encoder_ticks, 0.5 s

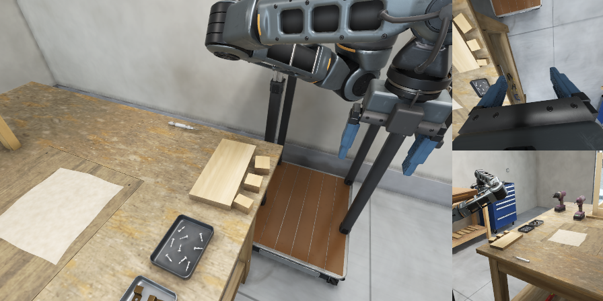R joints 52 110 -65 117 120 -101 73, 698 51 262, 0 0 -100, 0 100 0, 89. Torso joints 260. Camera 1078 -53 538, -69 -31 -65, -41 91 -1
2637,3303,1313,3380,3416,894,2878,89,260

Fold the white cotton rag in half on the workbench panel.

2790,3256,1284,3369,3356,883,2682,36,261
